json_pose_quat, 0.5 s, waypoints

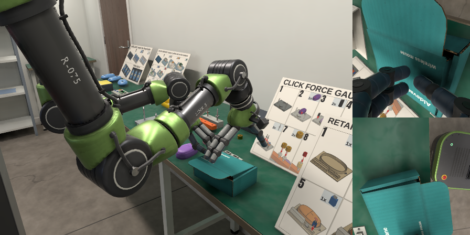R 530 -15 129, -11 -2 -99, -97 -22 11, 126, tips 0 -103 127, 12 102 129, -12 102 129. L 503 110 85, 42 -52 -74, -21 74 -64, 4, tips 0 12 146, 12 -10 147, -12 -10 147. Base. Camera 154 -615 505, 30 89 -35, 94 -33 -5
{"right": {"position": [0.530, -0.015, 0.129], "rotation": [0.043, 0.779, -0.624, -0.035], "gripper": 0.126, "thumb": [0.000, -0.103, 0.127], "index": [0.012, 0.102, 0.129], "middle": [-0.012, 0.102, 0.129]}, "left": {"position": [0.503, 0.110, 0.085], "rotation": [0.169, -0.172, 0.917, -0.317], "gripper": 0.004, "thumb": [0.000, 0.012, 0.146], "index": [0.012, -0.010, 0.147], "middle": [-0.012, -0.010, 0.147]}, "base": [0.000, 0.000, 0.000]}

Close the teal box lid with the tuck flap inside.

{"right": {"position": [0.516, 0.035, 0.080], "rotation": [0.047, 0.816, -0.574, -0.033], "middle": [-0.012, 0.103, 0.129]}, "left": {"gripper": 0.006, "thumb": [0.000, 0.013, 0.146], "middle": [-0.012, -0.010, 0.146]}}
